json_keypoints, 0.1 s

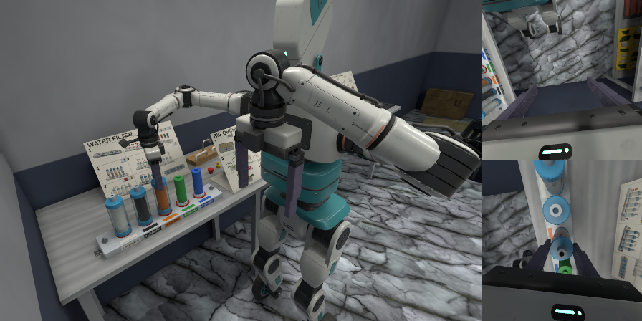R 437 -363 975, 0 0 -100, -27 -96 0, 56. L 406 170 1186, 0 0 -100, 0 100 0, 128. Base. Camera 737 473 1516, -58 -66 -48, -75 67 -2
{"right": {"points": [437.8, -362.6, 1094.7, 447.6, -326.4, 974.5, 427.2, -400.0, 974.9]}, "left": {"points": [405.8, 169.8, 1305.9, 405.8, 243.8, 1185.9, 405.8, 95.8, 1186.0]}, "base": [0.0, 0.0, 0.000]}

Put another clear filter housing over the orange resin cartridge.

{"right": {"points": [438.7, -362.2, 1093.7, 458.5, -332.8, 973.5, 417.8, -392.2, 973.9]}, "left": {"points": [406.0, 169.9, 1305.6, 406.0, 243.8, 1185.6, 406.0, 95.8, 1185.7]}}
